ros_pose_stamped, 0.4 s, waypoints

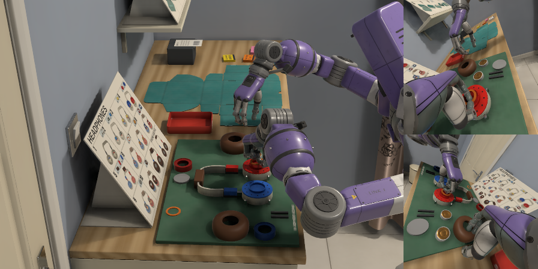R 546 -258 88, 3 3 -100, 63 77 4, 38, tips 15 20 124, 24 73 125, 6 73 126, -10 41 66. L 512 -43 50, 0 0 -100, -52 85 0, 0, tips 18 -38 106, 19 -53 108, 6 -43 68, -10 -41 60. Base. Camera 537 1467 988, 8 -87 -48, -100 -8 -3
right_pose: {position: {x: 0.5456, y: -0.2584, z: 0.0881}, orientation: {x: 0.337, y: 0.941, z: 0.020, w: 0.006}}
right_gripper: {position: 0.0377}
right_thumb: {thumb_x: 0.0153, thumb_y: 0.0205, thumb_z: 0.1243}
right_index: {index_x: 0.0242, index_y: 0.0730, index_z: 0.1255}
right_middle: {middle_x: 0.0060, middle_y: 0.0734, middle_z: 0.1258}
right_ring: {ring_x: -0.0099, ring_y: 0.0405, ring_z: 0.0658}
left_pose: {position: {x: 0.5119, y: -0.0428, z: 0.0500}, orientation: {x: 0.272, y: -0.962, z: 0.000, w: 0.001}}
left_gripper: {position: 0.0000}
left_thumb: {thumb_x: 0.0176, thumb_y: -0.0378, thumb_z: 0.1061}
left_index: {index_x: 0.0189, index_y: -0.0531, index_z: 0.1081}
left_middle: {middle_x: 0.0064, middle_y: -0.0435, middle_z: 0.0682}
left_ring: {ring_x: -0.0099, ring_y: -0.0413, ring_z: 0.0603}
base: {forward: 0.0000, left: 0.0000, turn_left: 0.000}

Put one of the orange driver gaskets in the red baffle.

right_pose: {position: {x: 0.5455, y: -0.2583, z: 0.0881}, orientation: {x: 0.337, y: 0.941, z: 0.020, w: 0.006}}
right_gripper: {position: 0.0373}
right_thumb: {thumb_x: 0.0154, thumb_y: 0.0204, thumb_z: 0.1243}
right_index: {index_x: 0.0241, index_y: 0.0724, index_z: 0.1254}
right_ring: {ring_x: -0.0099, ring_y: 0.0409, ring_z: 0.0657}
left_pose: {position: {x: 0.5116, y: -0.0430, z: 0.0469}, orientation: {x: 0.272, y: -0.962, z: 0.001, w: 0.000}}
left_thumb: {thumb_x: 0.0178, thumb_y: -0.0401, thumb_z: 0.1050}
left_index: {index_x: 0.0191, index_y: -0.0505, index_z: 0.1067}
left_middle: {middle_x: 0.0063, middle_y: -0.0435, middle_z: 0.0686}
left_ring: {ring_x: -0.0098, ring_y: -0.0414, ring_z: 0.0602}
base: {forward: 0.0000, left: 0.0001, turn_left: 0.000}
